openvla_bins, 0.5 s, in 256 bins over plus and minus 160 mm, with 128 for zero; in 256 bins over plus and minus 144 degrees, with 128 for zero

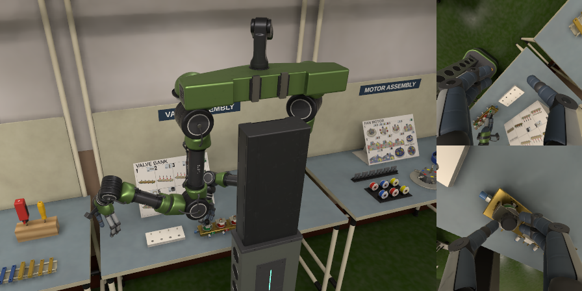R -58 384 1838, 5 83 55, 50 -50 71, 33, tips 0 -26 145, 12 24 146, -12 24 146. L -441 331 1432, 0 88 48, -79 -29 54, 60, tips 0 39 145, 12 -38 146, -12 -38 147. Base. Camera 2111, 0 -88 -48

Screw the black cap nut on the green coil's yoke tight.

128 130 129 128 108 117 71 128 130 128 128 128 128 128 128 128 128 128 128 128 128 128 122 128 128 128 128 128 128 128 128 128 128 128 128
